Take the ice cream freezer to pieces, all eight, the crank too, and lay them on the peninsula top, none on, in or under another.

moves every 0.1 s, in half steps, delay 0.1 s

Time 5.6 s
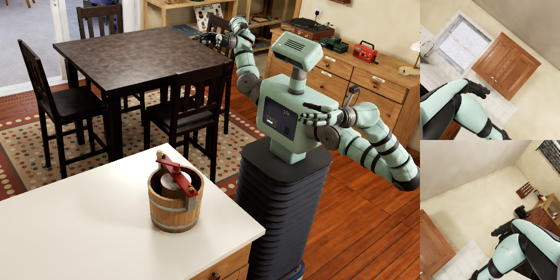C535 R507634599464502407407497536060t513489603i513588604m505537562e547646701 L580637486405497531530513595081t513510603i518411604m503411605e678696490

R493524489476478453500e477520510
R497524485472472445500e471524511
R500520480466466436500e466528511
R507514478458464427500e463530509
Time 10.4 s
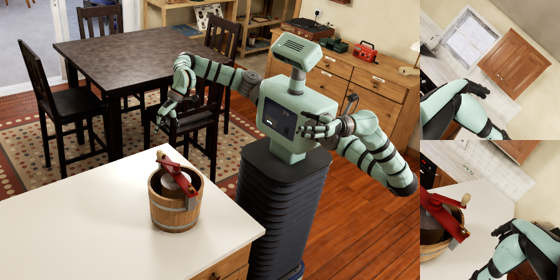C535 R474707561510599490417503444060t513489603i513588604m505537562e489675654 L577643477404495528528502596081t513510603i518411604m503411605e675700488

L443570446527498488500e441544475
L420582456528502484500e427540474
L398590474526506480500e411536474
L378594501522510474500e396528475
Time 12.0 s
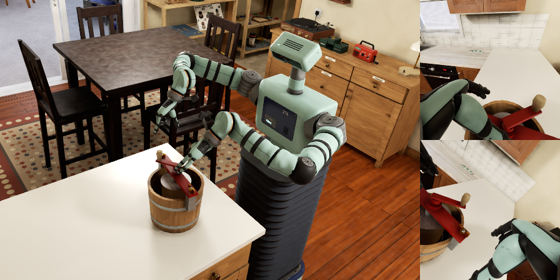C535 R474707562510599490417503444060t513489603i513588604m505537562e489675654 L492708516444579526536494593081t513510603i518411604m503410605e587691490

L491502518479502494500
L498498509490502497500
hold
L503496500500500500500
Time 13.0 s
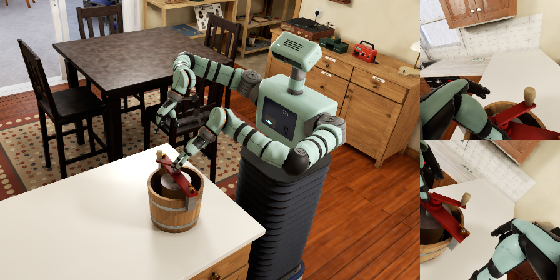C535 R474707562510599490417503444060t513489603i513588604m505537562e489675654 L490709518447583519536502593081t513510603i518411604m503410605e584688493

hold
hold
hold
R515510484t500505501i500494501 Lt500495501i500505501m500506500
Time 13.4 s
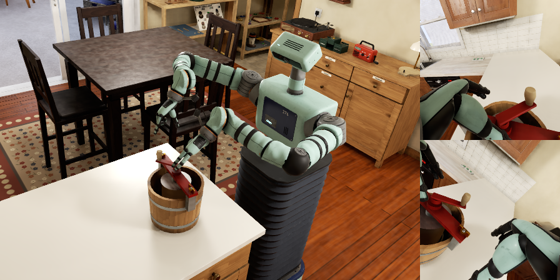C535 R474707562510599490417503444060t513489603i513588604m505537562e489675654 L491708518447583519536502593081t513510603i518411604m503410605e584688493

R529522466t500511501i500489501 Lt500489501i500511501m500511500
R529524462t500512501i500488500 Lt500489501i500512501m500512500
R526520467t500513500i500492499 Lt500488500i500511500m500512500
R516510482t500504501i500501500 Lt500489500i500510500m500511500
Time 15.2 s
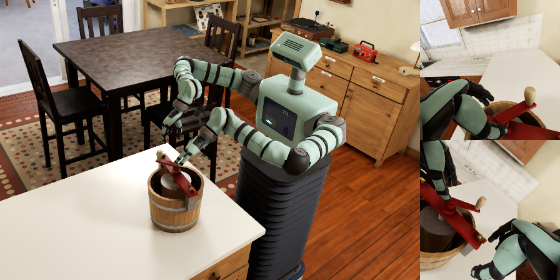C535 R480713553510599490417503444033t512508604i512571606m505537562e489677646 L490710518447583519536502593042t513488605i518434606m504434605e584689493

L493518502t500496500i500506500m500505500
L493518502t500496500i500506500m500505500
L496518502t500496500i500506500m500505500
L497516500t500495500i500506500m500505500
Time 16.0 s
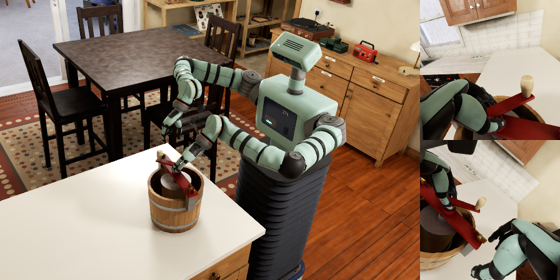C535 R480713553510599490417503444033t512508604i512571606m505537562e489677646 L488717519447583519536502593020t513479605i518446606m504446605e582693494

Lm500503500
Lt500492498i500508498m500502499
Lt501484496i499512497m500503498
Lt502480494i499514496m500505498
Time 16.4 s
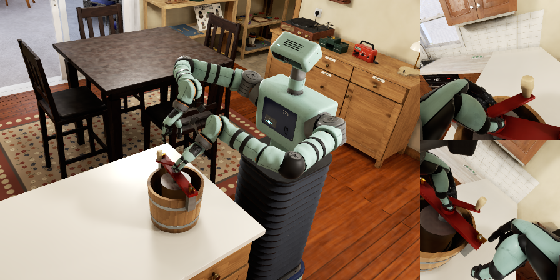C535 R480713553510599490417503444033t512508604i512571606m505537562e489677646 L488717519447583519536502593019t513478605i518447606m504448605e582693494

Lm500505498
hold
hold
hold
L504484501
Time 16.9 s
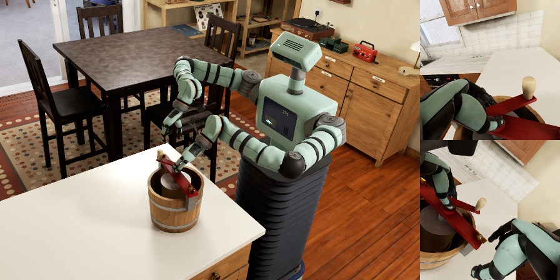C535 R480713553510599490417503444033t512508604i512571606m505537562e489677646 L488717519447583519536502593017t513477604i518448606m503448605e582693494

L503472502
L503468502
R504498501 L504466501
R510506490 L506458499
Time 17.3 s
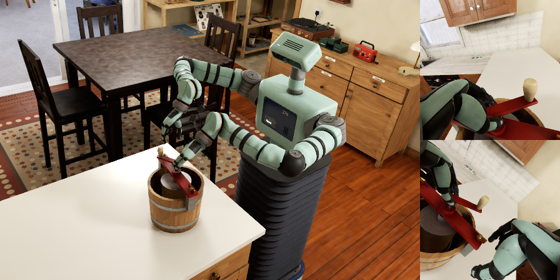C535 R480713553510599490417503444033t512508604i512571606m505537562e489677646 L488714519447583519536502593017t512477604i518448606m503447605e582691495

R516516482 L509450495
R514524485500500500500 L529452472498502499500
R509528495 L551464448498506496500
R504526498 L564478428498508496500
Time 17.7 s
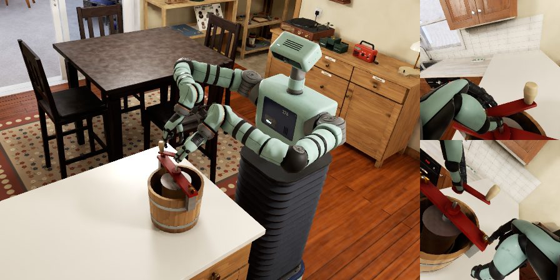C535 R482718550510599490417503444033t512508604i512571606m505537562e488680643 L492704515448583519537502593017t512477605i518448606m503448605e588685490

R503522500 L572490417498508496500
R494512505 L572496417499508494500
R483502509 L570498420498510493500
R477498507 L570502423498510493500
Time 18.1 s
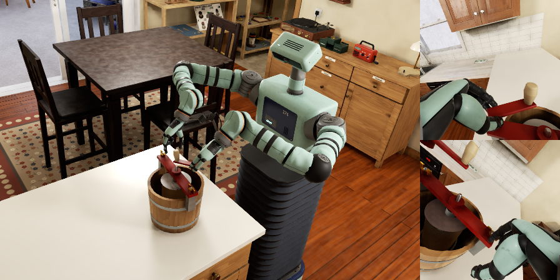C535 R481723551510599490417503444033t512508604i512570606m505537562e488682644 L507702497452585521543502590017t512477605i518448606m503448605e606687480

R476498502i500502500 L569508424498508493500
R476500492 L560534433498506496500
R479502481i500505499 L546564447498506496500
R487500477 L530584468
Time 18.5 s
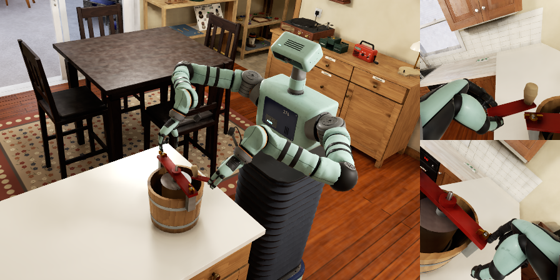C535 R476722550510599490417503444032t512508604i513568606m505537562e488683642 L521708481456587522548502587017t512477605i518448606m503448605e623691476

R497498475i500506499 L518596484500502497500
R508496476 L508602496
R518494481 L504604505
R524494488i501502501 L504604505
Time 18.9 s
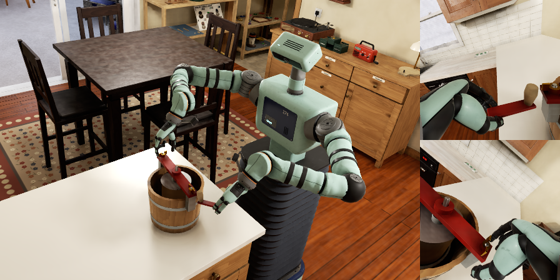C535 R475723544510599490417503444035t512508604i512573605m505537562e488683637 L524731478458588522550502587017t513477605i518448606m503448605e628703476

R529496495 L502602504e499552507
R529498505i501496501 L502600501
R525498514i500495500 L502596501
R520496520i500496500 L502586504
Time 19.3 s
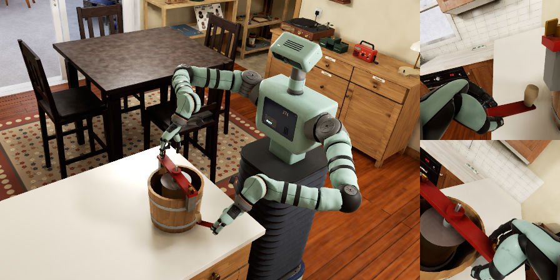C535 R481723543510599490417503444036t512508604i513575605m505537562e488683636 L524752478458588522550501587017t513477605i518448606m503448605e628711477

R514494524 L501572506
R505496526 L502550504
R496498525 L503532502
R488496521 L503526502
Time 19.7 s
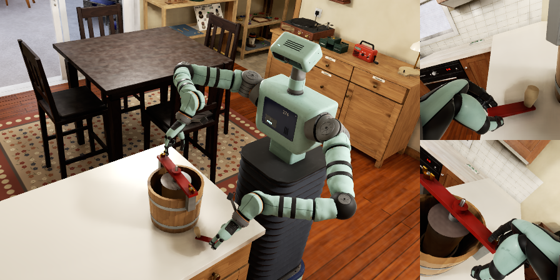C535 R483722548510599490417503444034t512508604i513571605m505537562e488682642 L524769478458588522550501587017t513477605i518448606m503448605e628722481

R485496519 L502520501
R489498514 L502510501
R494498508i498501500
Ri498502500
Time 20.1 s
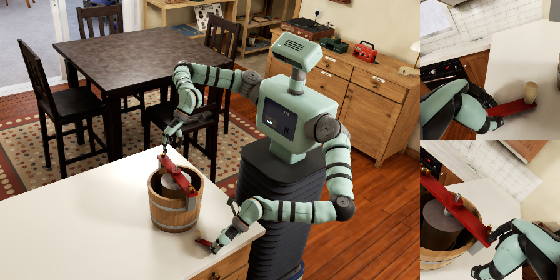C535 R481722551510599490418503443033t512508604i514570606m505537562e488682644 L525773478458588522550502587017t513477605i518448606m503448605e628724481

hold
Ri498503499
hold
Ri498503499
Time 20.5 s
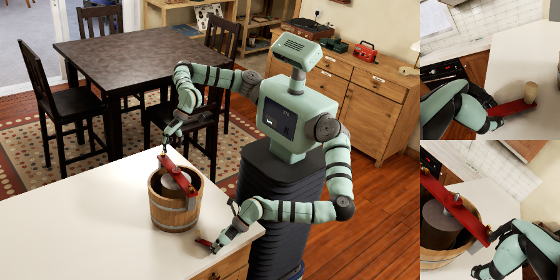C535 R481722551510599490418503444033t512508604i513570606m505537562e488682644 L525773478458588522550502587017t513477605i518448606m503448605e628724481

Lt504482494m500506497
Ri498503500
Ri498503500
Ri498503500
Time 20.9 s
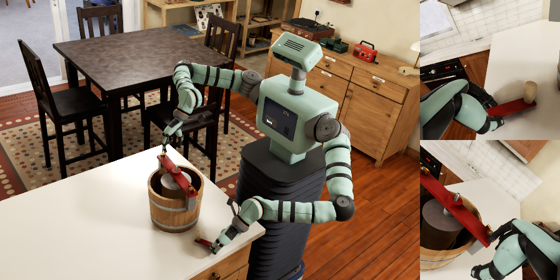C535 R481722551510599490418503444033t512508604i513570605m505537562e488682644 L525773478458588522550502587016t514477604i518448606m503448605e628724481

hold
Ri499503500
Lt501484495i499512496m501505498
R490498503 L499500504t500493498i500505498m500502499
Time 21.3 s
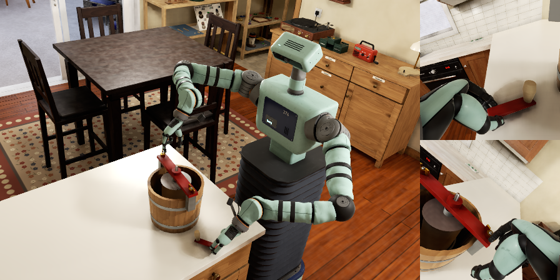C535 R481722551510599490418503444033t512508604i512571605m505537562e488682644 L525773478458588522550502587016t514477604i518448606m503448605e628724481

R479500501 L499502504t500501500i500499500m500499500
R472500496 L499502504
R473498489i500504499 Lt500501500i500498500m500498500
R481498482 Lt500502500i500498500m500498500
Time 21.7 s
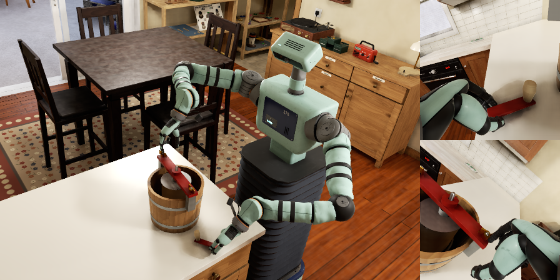C535 R478722551510599490417503444033t512508604i512570606m505537562e488683644 L525774478458588522550502587020t514478605i518446606m503447605e627725481

R490498477i500505500 Lt500504500i500496500m500496500
R501496476500500500500i501504500 Lt500510500i500489500m500490501
R510494477 Lt499510500i500488500m500488501
R519494482i501499500 L504478501t499507500
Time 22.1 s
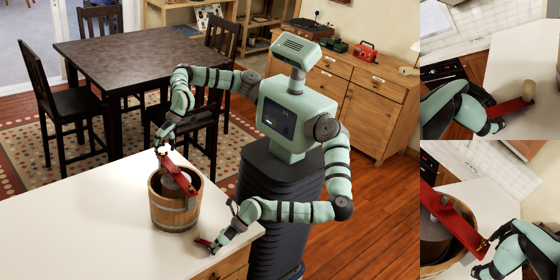C535 R475722545511599491417504444036t512508604i512575605m505537562e488683638 L524774478458588522550502587033t514485605i518439606m503440605e627725482

R525496487i501498500 L505456504e500474490
R526496495i500497500 L503436502e500462487
R524498506 L500424503e500460487
R520498513 L499410502m501499500e498454486
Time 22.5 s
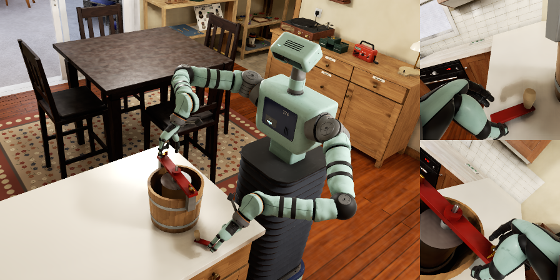C535 R479722542510599490417503444035t512508604i513573605m505537562e488683636 L525766478458588522550502587044t513489605i518433606m503433606e628720480

R518498519 L498398499e498446486
R514496524 L496392499
R508496526 L495390504500502500500t500499500
R498496526 L493388509497504498500
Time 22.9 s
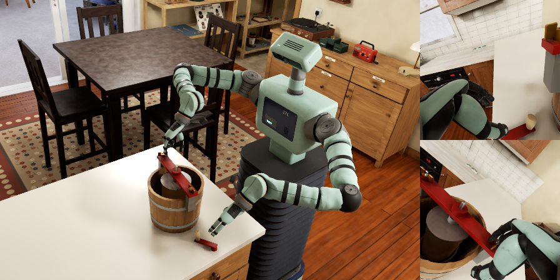C535 R483722546510599490417503444034t512508604i512572605m505537562e488682640 L524742478458588522550502587045t513490605i518432606m504432606e627705476

R490496523 L489388517496508495500
R481498521i499498500 L482394529493514489500
R476498517 L474404546488520486500
R471498511 L470432558485524483500
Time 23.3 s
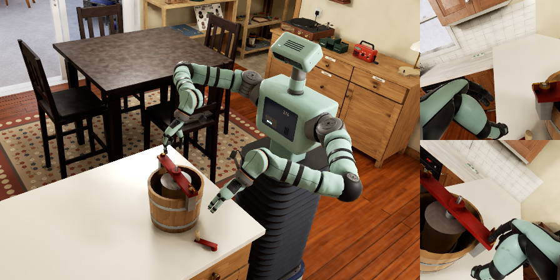C535 R481722550510599490418503443033t512508604i514569605m505537562e488682644 L521718482465591521557503582044t513489605i518432606m504432606e619693477

R468500503i498503500 L467462565485528481500
R472500491i498506500 L465484564485528481500
R480500480i498507500 L468498561485526483500
R491500475i499508500 L476504550488522486500
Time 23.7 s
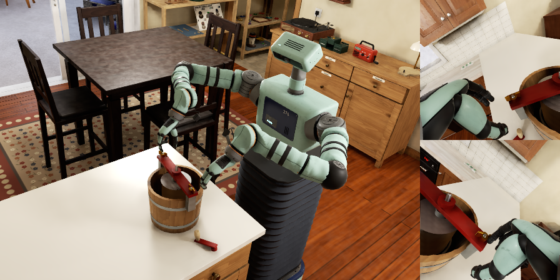C535 R476722550511599490417503444031t512508604i513566605m505537562e488683643 L515712495480597516571503570044t513489605i518432606m504432606e609688479

R504498475 L486502535490516490500
R516494477 L494498521495510494500
R523494480
R527494488i501498500
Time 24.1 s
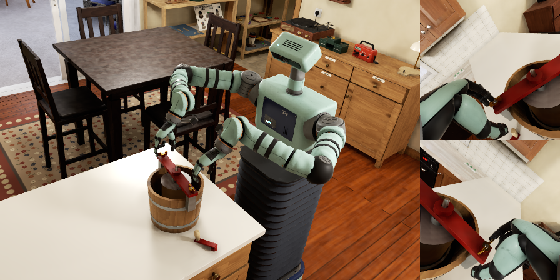C535 R475722544511599490417504444035t512508604i511575605m505537562e488683638 L511713503491599511580500560044t513489605i518432606m504432606e601687483

R528494496i501497500
R525496507i501497500
R522498514
R517498521
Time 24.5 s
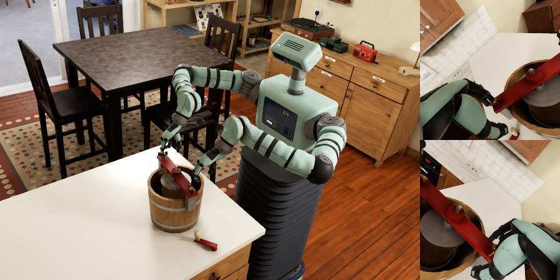C535 R481722543510599490417503444034t512508604i513572605m505537562e488682637 L511713503491599511580500560044t513489605i518432606m504432606e601687483

R513496525
R505496526 L503496502
R496498525
R488498521
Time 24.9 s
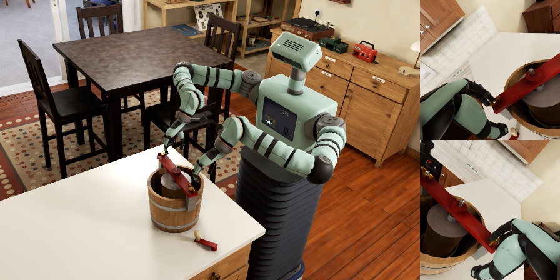C535 R483722548510599490417503444034t512508604i513572605m505537562e488681642 L511713503491599511580500560044t513489605i518432606m504432606e601687483

R482498519i499499500
R475498513i498499500
R469496507
R471498498
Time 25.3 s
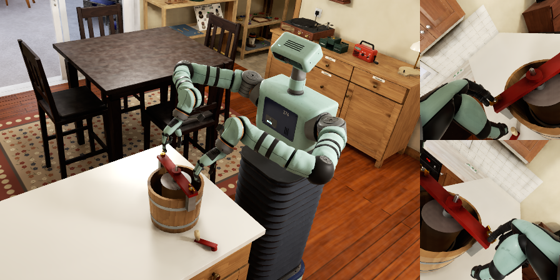C535 R479721551510599490418503443032t512508604i514567605m505537562e488682644 L512713503491599511580501560044t513489605i518432606m504432606e601687483

R477500487i498505500
R486500479i498506500
R495498474i499507500
R506498472
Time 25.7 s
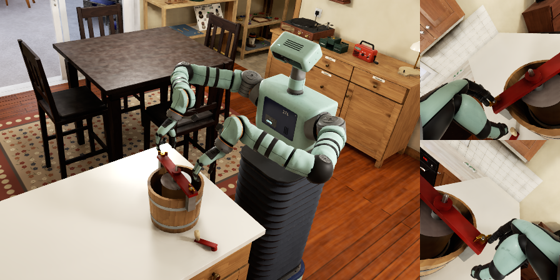C535 R475722549511599490417503444032t512508604i512568605m505537562e488683642 L511713503491599511580500560044t513489605i518432606m504432606e601687483

R516496477i501504500
R521494483
R526496490i502501500
R521498496i502498500
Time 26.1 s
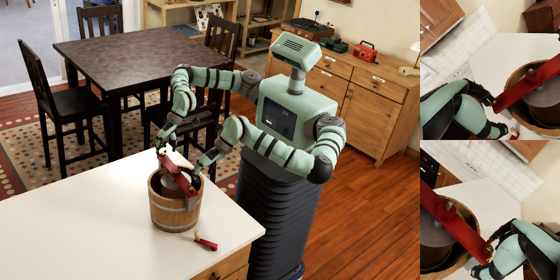C535 R477722543511599490417503444036t512508604i511576605m505537562e488683637 L511713503491599511580500560044t513489605i518432606m504432606e601687483

R510498500i501496500
Ri500496500
hold
hold
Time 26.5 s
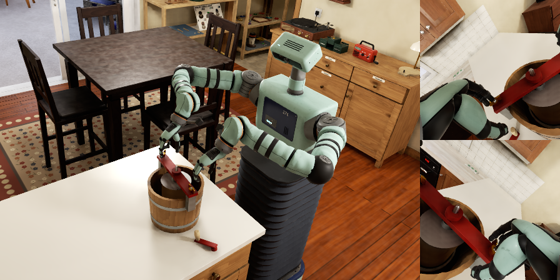C535 R479722542510599490417503444034t512508604i513572605m505537562e488683636 L511713503491599511580500560044t513489605i518432606m504432606e601687483

hold
hold
L502498501
R500496503
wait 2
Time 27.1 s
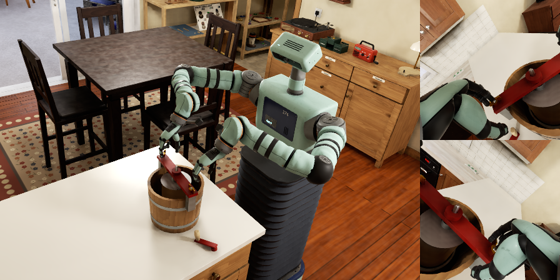C535 R479722542511599490417503444034t512508604i513571605m505537562e488683636 L511713503491599511580500560044t513489605i518432606m504432606e601687483

hold
Lt500501500i500498500m500502499
Lt500507501i499492501m500513493
Lt500514501i497485500m500527478
Lt500518499i496482498m501526467
Lt500515497i498487497m499517468
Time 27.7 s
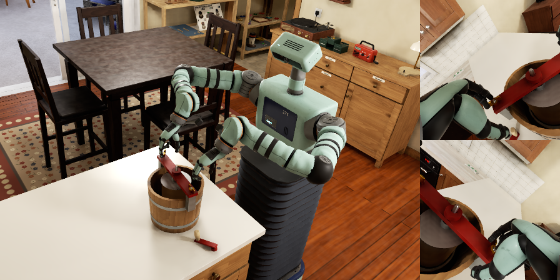C535 R479722542511599490417503444034t512508604i513571605m505537562e488683636 L511713503491599511580500560048t513496606i517424607m505446597e601687483

Lt500509498m500506478
Li498497499m501502493
Lm501501495
hold
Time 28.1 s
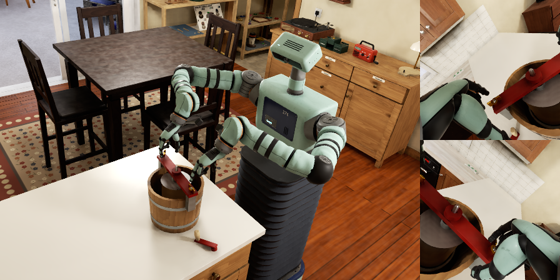C535 R479722542511599490417503444034t512508604i513571605m505537562e488683636 L511713503491599511580500560061t513510603i514411604m505463565e601687483

R502498501498500499500t500504500i500495500 Lt500496501i499510501
R499498502492500494500 Lt500491501i500512501
R496496502486500492500t500504500i500495500 Lt500486501i500511501
R493496502485500491500t500504500i500495500 Lt500487500i500506500
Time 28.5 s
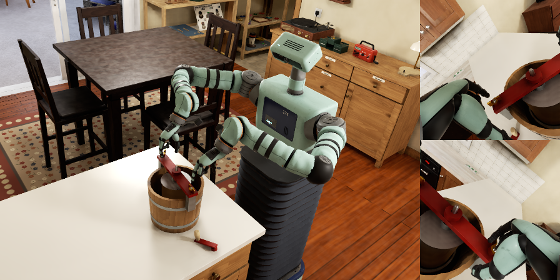C535 R478722542514598486417504444029t512511604i513567605m505537562e488684638 L511713503491599511580500560050t513504604i513421605m505464562e601687483

R493498502486500489500t500504500i500495500 L502496504t500494500i500507500
R493498502486500489500t500504500i500495500 L500496503t500495500
R493498502486500492500t500504500i499495500 L500496503t500495500i500505500
R494498501485500491500t500504500i499496500 Lt500499500i500501500
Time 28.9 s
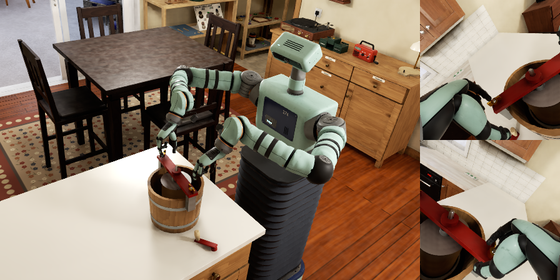C535 R477722542520595477418504443022t513514604i513562605m505537562e487687641 L511713503491599511580500560037t513495605i513428605m505464562e601687483

R494500501485500491500t500504500i499496500 L502496504t500499500
R493500502486502489500t500504500i500495500e499512514
R493500502486502489500t500504500i500495500 L502496504
R493502502486500489500t500504500i500495500
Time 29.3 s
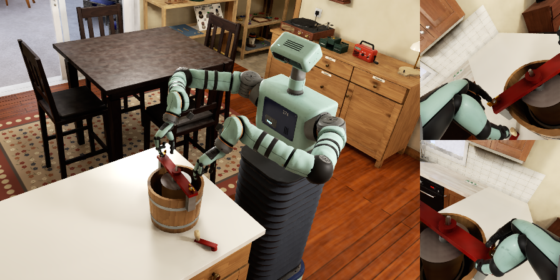C535 R476721541527590467418503443015t513519604i513556605m505537562e487690645 L511713503491599511580500560034t513493605i513429605m505464562e601687483

R493500502486500489500t500505500i500495500
R493500502485500491500t500505500i500495500 L500496503
R494500501488500493500t500505500i500495500 L500500503
R498500503t500505500i500495500 L500514503
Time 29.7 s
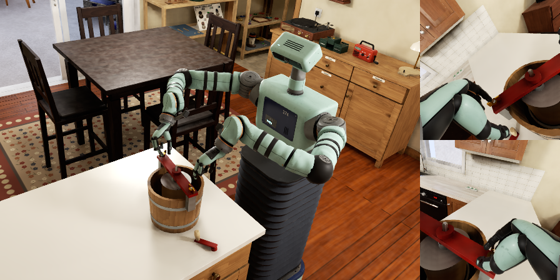C535 R474722540534583456418503442006t513524605i514549606m505537562e487694648 L511713503491599511580500560034t513492605i513429605m505464562e600687483

Rt500505500i501495500 L502526504
Rt500505500i501494499 L503528502
Rt500505500 L502524501
Rt500505500 L502520501
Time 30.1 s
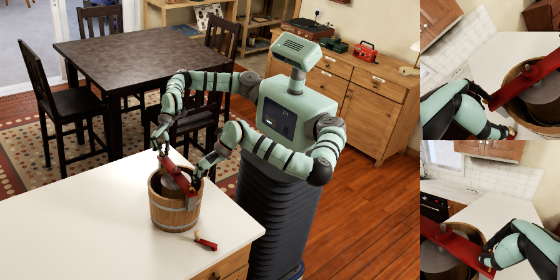C535 R474722541535582455418503442000t513529605i514544606m505537562e487694649 L511718503491599511580500560034t513492605i513429605m505464562e601689483

Rt500505500 L504516501
Ri499500500
Rt500505498i500496499m500500499 L502500501
Rm500500497
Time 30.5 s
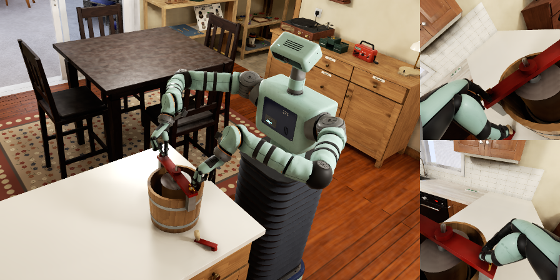C535 R474722541535582455418503442000t513533605i514543605m505537562e487694649 L511722503491599511580500560034t513492605i513429605m505464562e601692482

Rt500506498i501493498
Rm500500497
Rt500508498i501493498m500500497
Rt500509497i501493497
Rt501510497i502492497m500500497
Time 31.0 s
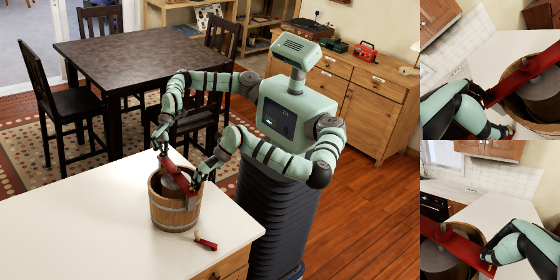C535 R474722541535582455418503442000t513533605i514541605m505537557e487694649 L511722503491599511580500560034t513492605i513429605m505464562e601692482

Rt501511496i502490496
Rt501512496i502489496m500500498
Rm500500498
R504496501502500501500t500510496i500491496
R513496503509500507500t500498499i498502500m500500502
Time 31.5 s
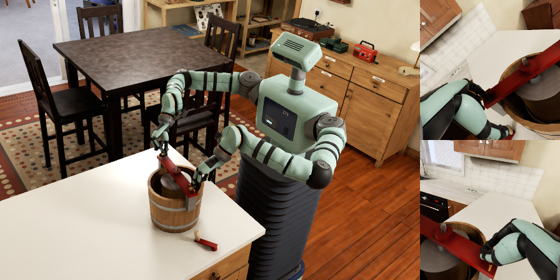C535 R474722541535582455418503443000t513534605i517540605m505537555e487694649 L511722503491599511580500560034t513492605i513429605m505464562e601692482

R520496503519500512500t500482500i498520502m500500505
R522494504520500513500t501475500i498528502m500501506
R522494504519500515500i498527500m500500505
R521496506521500516500m500500502
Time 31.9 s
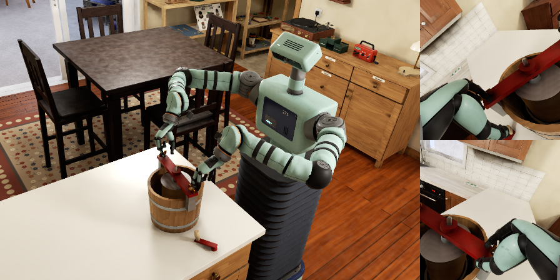C535 R477722542527590466418503443020t513516605i514560607m505537559e487690646 L511722503491599511580500560034t513492605i513429605m505464562e601692482

R519496505522500514500m500499502
R519496505520500513500
R519496508520500513500
R520496510520500513500
